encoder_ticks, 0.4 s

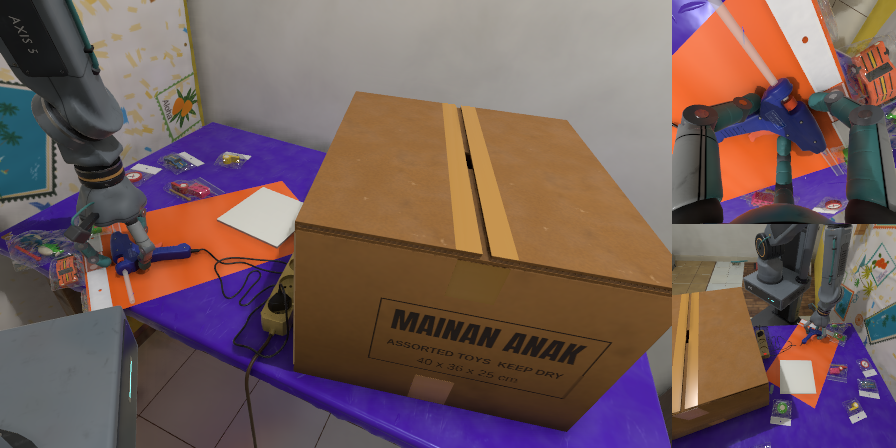R joints -77 44 120 -5 19 -55, 158 413 17, 0 0 -100, -60 80 0, 58, tips 0 -36 147, 33 19 146, -33 19 146. Torso joints 355. Camera 283 -154 480, 33 72 -61, 93 -36 7
1176,2543,3410,1990,2268,1421,58,0,-36,147,33,19,146,-33,19,146,355

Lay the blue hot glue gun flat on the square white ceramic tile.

1176,2543,3410,1991,2267,1421,46,0,-31,147,29,17,146,-26,16,146,355
